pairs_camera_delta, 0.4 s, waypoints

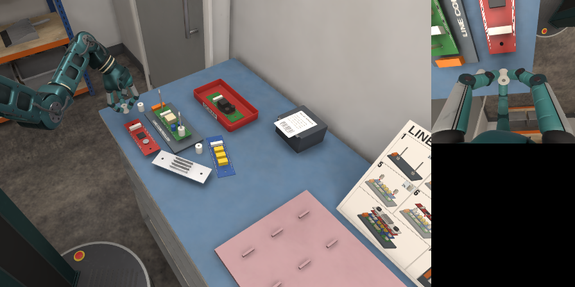R -317 -132 1111, 1 67 74, -100 -2 3, 16, tips 0 -16 152, 15 9 152, -14 8 151. Base. Camera 790, -1 -67 -74

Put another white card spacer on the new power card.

position x=+63 y=-62 z=-65 rotation rx=+0.2 ry=-0.3 rz=+0.2 grip=-15 thumb thumb_x=+0 thumb_y=+9 thumb_z=-4 index index_x=-13 index_y=-8 index_z=-7 middle middle_x=+12 middle_y=-6 middle_z=-6 | base forward=+0 left=+0 turn_left=+0.0
